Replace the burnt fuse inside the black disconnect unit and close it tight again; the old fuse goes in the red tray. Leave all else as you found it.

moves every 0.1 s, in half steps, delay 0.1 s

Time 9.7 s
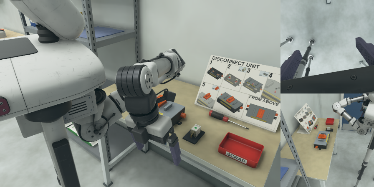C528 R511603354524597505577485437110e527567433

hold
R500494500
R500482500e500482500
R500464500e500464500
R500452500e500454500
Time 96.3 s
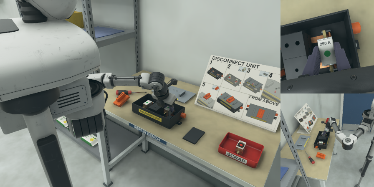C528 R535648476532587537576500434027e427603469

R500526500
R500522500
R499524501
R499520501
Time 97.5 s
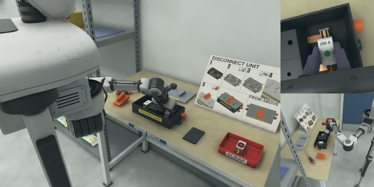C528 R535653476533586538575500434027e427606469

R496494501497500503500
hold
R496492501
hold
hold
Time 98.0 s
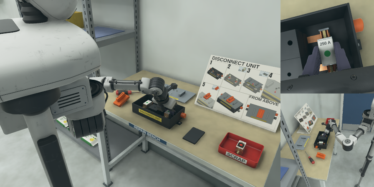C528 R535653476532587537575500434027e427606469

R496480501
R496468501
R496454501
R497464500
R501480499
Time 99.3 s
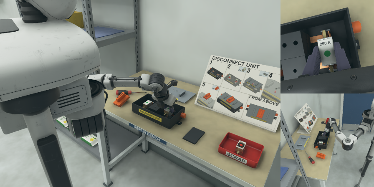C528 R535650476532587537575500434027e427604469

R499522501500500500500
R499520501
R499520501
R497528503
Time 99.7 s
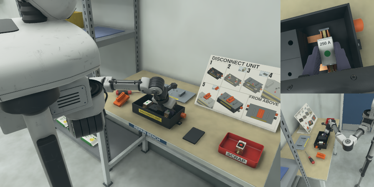C528 R535653476533587537575499434027e427606469

R497532503
R497534503
hold
hold
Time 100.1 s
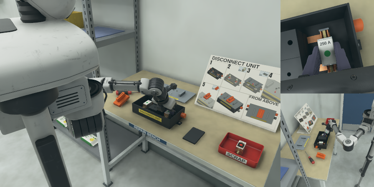C528 R535653476534586538575499434027e426607468

R497518503
R497506503
R496498501
R496494501
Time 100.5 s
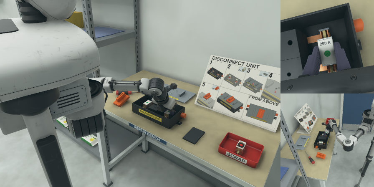C528 R535653476533586538575500434027e426606469

hold
hold
R496480501
R496468501
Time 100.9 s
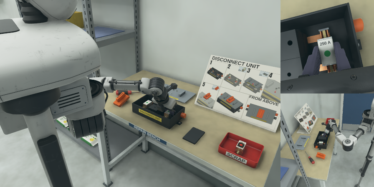C528 R535653476533587537575500434027e427606469

R496454501
R497464500
R501482499
hold
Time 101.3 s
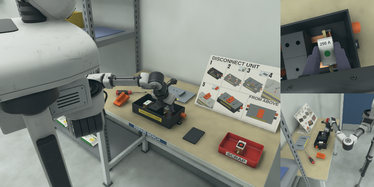C528 R534647476532587536575500434027e427603469

R500498500
hold
R500500500
R500512500
R500524500
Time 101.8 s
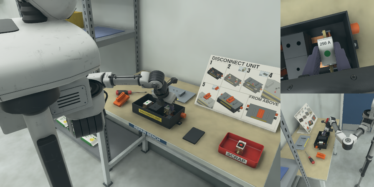C528 R535646476532587536575500434027e427602469

R500526500
R500524500
R500522500
R497522503
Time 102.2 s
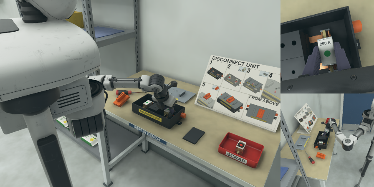C528 R535651476533587536575499434027e427605469

R499520501
R497522500
R499530501
R497536503
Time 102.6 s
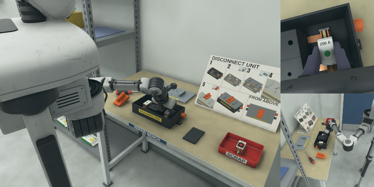C528 R535653475533587537575499434027e426607468

hold
hold
R496520501
R496506501
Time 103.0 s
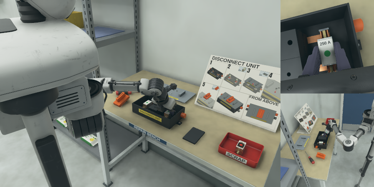C528 R535654475534586538575499434027e426607468

R496498501
R496494501
R496492501
hold
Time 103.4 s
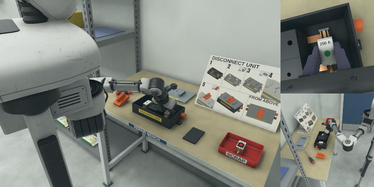C528 R535654476533587537575500434027e427606469

hold
R496494501499500501521
hold
hold
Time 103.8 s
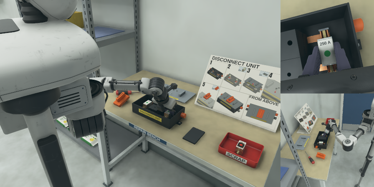C528 R535653476533587537575500434035e426606469

hold
hold
hold
R501490499
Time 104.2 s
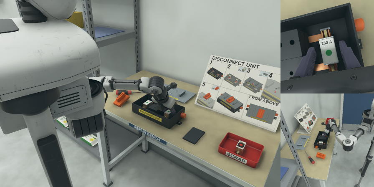C528 R534653476532587537575500434048e426606469

R500474497
R500454500
R503436506501500499500
R513438529
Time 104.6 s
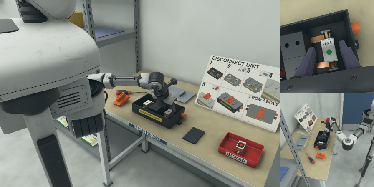C528 R535646476532587537575500434048e427603469

R526458560501500499500
R537480583503500497500e525486509
R540490593e531490510
R540494596503500497500e535496508
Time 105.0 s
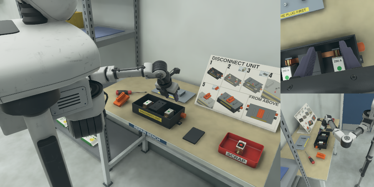C528 R542638492533586538575500434048e432598471

R540494599503500497500e535496508
R540498596503500497500e541502509
R540498596503500497500e546500509
R538496591504500496500e548500507
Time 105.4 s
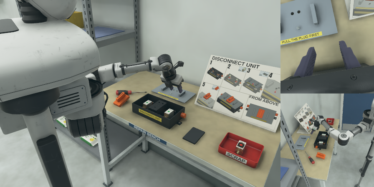C528 R550637512534585539575500434048e442597473

R534496581e546498506
R527496565503500497500e539496504
R519498547
R512498530
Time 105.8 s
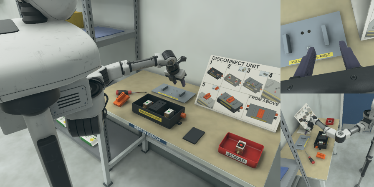C528 R555637525535585540575500434048e449597474

R505500512501500499500
hold
hold
hold
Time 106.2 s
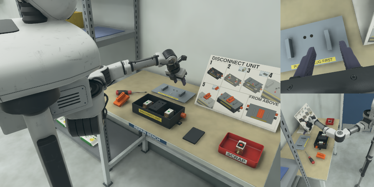C528 R557637528536584541575500434048e451597474

R505516506
R509532513
R515552522
R517564525
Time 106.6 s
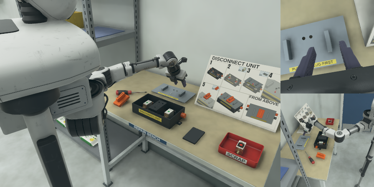C528 R558643530536584541575500434048e453600474

R519568523500498500500
R516564520
R511552515
R507536510
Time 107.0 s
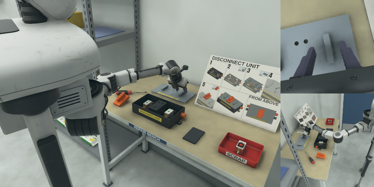C528 R562656535535584541576500435048e459606473

R503518503
hold
R499500501
hold
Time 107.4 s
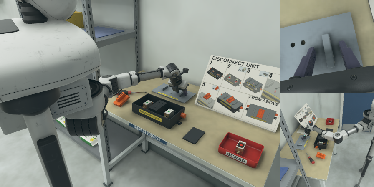C528 R562659535535584541576500435048e459608473

R500500500500500500460
R500500500500500500460
R500500500500500500460
Re499492501
hold
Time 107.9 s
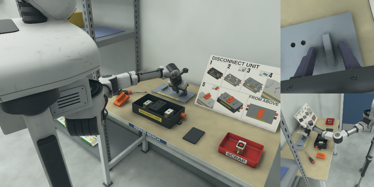C528 R562659535535584541576500435033e459607473

R500498500500500500467
hold
hold
R499496501
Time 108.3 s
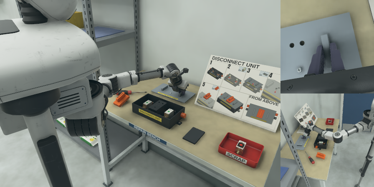C528 R562659535535584541576500435013e459607473

R500480500
R500458500
R499430499
R496410493
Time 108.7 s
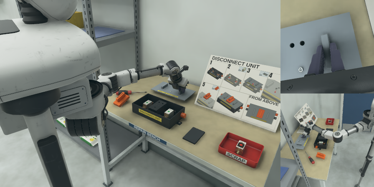C528 R562653535535584541576500435013e459605473

R487408471
R475424447e456458503
R463456422
R454484406501502501500
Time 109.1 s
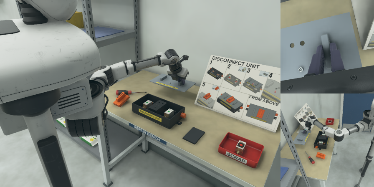C528 R558636528536584541576500435013e454597474

R451498398
R449502398
R449502398
R450502396e448498488
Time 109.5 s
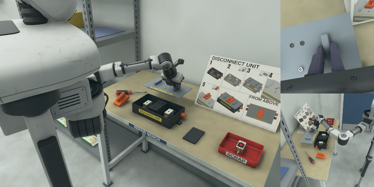C528 R547634504536583542576500435013e436597472

R450502396e452494487
R450504399500500503500
R455506408
R462516421
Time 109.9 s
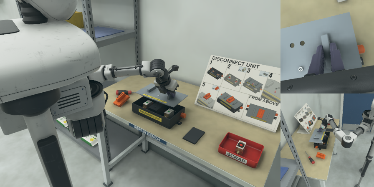C528 R537634485536583542576500435013e428596470

R476526451
R489532480
R499522496
hold
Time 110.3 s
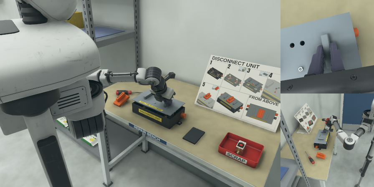C528 R533639477536584541576500435013e424599469

hold
hold
R500508500
R500514500501502501500
R500516500
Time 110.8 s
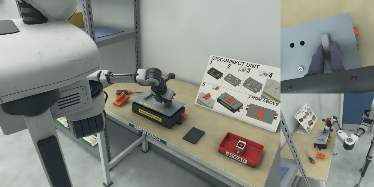C528 R533641477536584541575500434013e424601468

R500514500501500501500
R500512500
R500510500
R499506499
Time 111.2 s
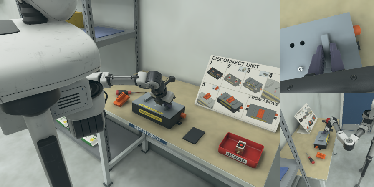C528 R533644477536584541575500434013e424602468

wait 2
R500504500499500501540
R500504500499500501540
R500504500500500500540
R500504500499500501540
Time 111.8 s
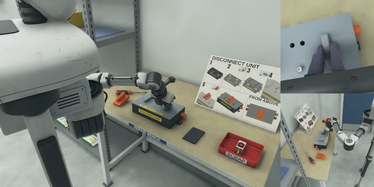C528 R533644477536584542575501434013e424602468

R500504500499500501540
R500500500500500500527
hold
hold
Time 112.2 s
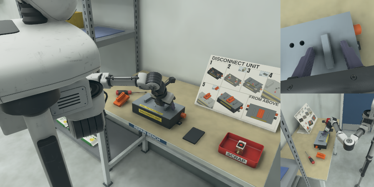C528 R533645477535584541575501434055e424602468

R500496500
R496482496
R492462494
R480442496496492498500
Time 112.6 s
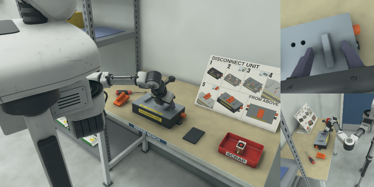C528 R533642476535584541575501434056e424601468

R467436509490480495500
R446454536481460491500
R433480563471442486500
R425496578467434485500e457518477
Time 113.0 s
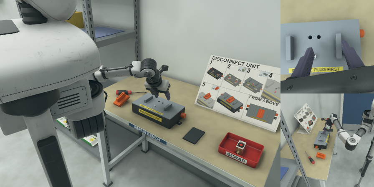C528 R524631481531586540587491452056e419598467

R423502579467432485500e460516477
R423502579468430486500
R423502579469430488500
R426502579471430489500
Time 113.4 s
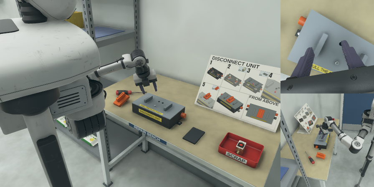C528 R508632498523592531597475504056e411602462

R425502578472430490500
R425502578473428492500e496494498
R425502581475426493500e499486501
R425502581477426496500
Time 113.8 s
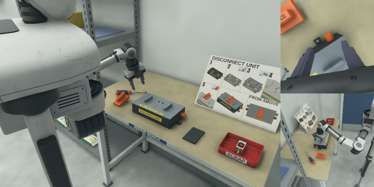C528 R490633517514597520574476563056e408603461

R426500579477426499500
R428500578479426501500
R426500577479428501500
R432502571482434501500e530474518
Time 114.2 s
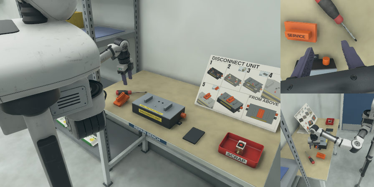C528 R474633534507599508530490595056e413600464

R441500563484440501500e533474518
R457500548489454502500e529476514
R472502532491470503500e526484514
R487500518496486501500
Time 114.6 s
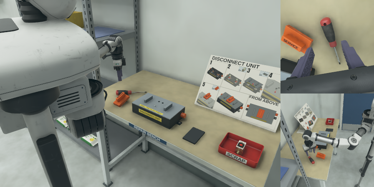C528 R465633543504600501497499600056e418596466

hold
hold
hold
hold
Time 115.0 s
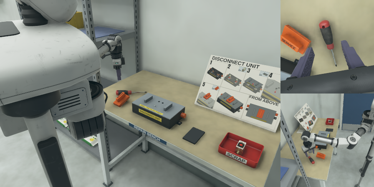C528 R464633545504600500493501600056e420595467

hold
R500510500502500496500
R500520500502498487500
R500532500502498479500
R501540499502498473500
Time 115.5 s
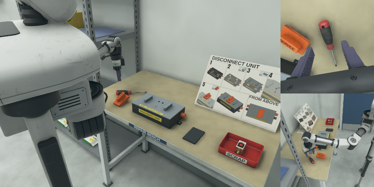C528 R464636545510600501493500600056e417599466

R501548499504498469500
R500554500503498468500
R499554501503498465500
R500554500504498466500e476562471
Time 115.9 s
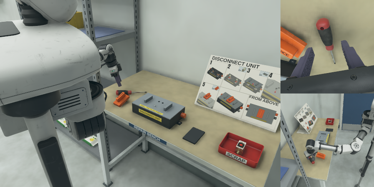C528 R464645544529596503492500600056e413609462

R499558499504498472500e481556474
R499560499502500479500e491550478
R500552500500500489500e501536486
R499538501e503522492
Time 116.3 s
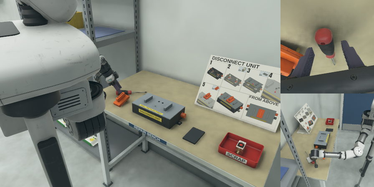C528 R465659544549587505491500600056e409623456

R500520500501500499500e501510499
R500508500
R500504500500500500500
hold
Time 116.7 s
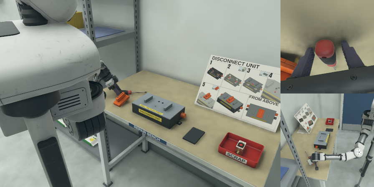C528 R464662544550586505491500600056e409624456

R500504500499500501460
R500504500500500500460
R500502500501500501460
R501504501501500501460
R503504503501500501462
